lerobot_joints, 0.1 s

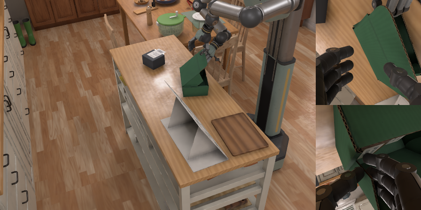R joints 47 34 -128 115 81 -52 -34, 456 -81 99, 85 22 -48, -6 94 33, 0, tips 0 -15 144, 23 1 144, 0 3 145, -23 3 146. L joints 94 26 -100 115 -63 -14 125, 495 -12 244, 25 -29 -92, -57 72 -38, 45, tips 0 32 145, 23 -30 147, 0 -30 147, -23 -31 146. Torso joints 924. Base. Camera 1268 1580 1259, -23 -74 -63, -93 35 -7
{"right_j1.pos": 47.1, "right_j2.pos": 33.6, "right_j3.pos": -127.7, "right_j4.pos": 115.0, "right_j5.pos": 80.8, "right_j6.pos": -51.8, "right_j7.pos": -34.4, "right_grip.pos": 0, "right_thumb_x.pos": 0.0, "right_thumb_y.pos": -14.7, "right_thumb_z.pos": 143.7, "right_index_x.pos": 23.0, "right_index_y.pos": 1.4, "right_index_z.pos": 144.3, "right_middle_x.pos": 0.0, "right_middle_y.pos": 3.5, "right_middle_z.pos": 145.2, "right_ring_x.pos": -23.0, "right_ring_y.pos": 2.5, "right_ring_z.pos": 146.2, "left_j1.pos": 94.4, "left_j2.pos": 25.5, "left_j3.pos": -100.1, "left_j4.pos": 115.1, "left_j5.pos": -63.1, "left_j6.pos": -14.3, "left_j7.pos": 125.5, "left_grip.pos": 36, "left_thumb_x.pos": 0.0, "left_thumb_y.pos": 32.4, "left_thumb_z.pos": 144.9, "left_index_x.pos": 23.0, "left_index_y.pos": -30.1, "left_index_z.pos": 146.7, "left_middle_x.pos": 0.0, "left_middle_y.pos": -30.3, "left_middle_z.pos": 146.7, "left_ring_x.pos": -23.0, "left_ring_y.pos": -30.7, "left_ring_z.pos": 146.5, "t1.pos": 924.5, "forward.pos": 0.0, "left.pos": 0.0, "turn_left.pos": 0.0}

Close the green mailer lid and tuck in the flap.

{"right_j1.pos": 47.0, "right_j2.pos": 33.5, "right_j3.pos": -127.7, "right_j4.pos": 114.8, "right_j5.pos": 80.9, "right_j6.pos": -51.6, "right_j7.pos": -34.2, "right_grip.pos": 0, "right_thumb_x.pos": 0.0, "right_thumb_y.pos": -10.0, "right_thumb_z.pos": 142.3, "right_index_x.pos": 23.0, "right_index_y.pos": 2.2, "right_index_z.pos": 144.3, "right_middle_x.pos": 0.0, "right_middle_y.pos": -0.3, "right_middle_z.pos": 143.4, "right_ring_x.pos": -23.0, "right_ring_y.pos": -8.9, "right_ring_z.pos": 139.9, "left_j1.pos": 92.4, "left_j2.pos": 22.6, "left_j3.pos": -100.7, "left_j4.pos": 115.1, "left_j5.pos": -63.6, "left_j6.pos": -17.4, "left_j7.pos": 130.9, "left_grip.pos": 36, "left_thumb_x.pos": 0.0, "left_thumb_y.pos": 33.0, "left_thumb_z.pos": 144.8, "left_index_x.pos": 23.0, "left_index_y.pos": -30.2, "left_index_z.pos": 146.7, "left_middle_x.pos": 0.0, "left_middle_y.pos": -30.8, "left_middle_z.pos": 147.0, "left_ring_x.pos": -23.0, "left_ring_y.pos": -30.9, "left_ring_z.pos": 146.4, "t1.pos": 924.4, "forward.pos": -0.1, "left.pos": 0.0, "turn_left.pos": 0.0}
